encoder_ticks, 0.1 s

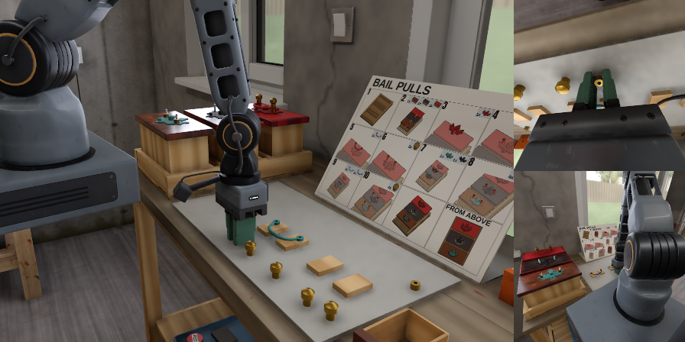R joints 40 42 128 -1 11 -32, 314 -215 22, 0 0 -100, 12 99 0, 13. Torso joints 581. Base. Camera -81 -795 376, 56 76 -32, 80 -60 0
2504,2524,3500,2039,2168,1681,13,581,0,0,2048

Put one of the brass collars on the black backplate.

2504,2516,3503,2039,2174,1680,0,581,0,0,2048
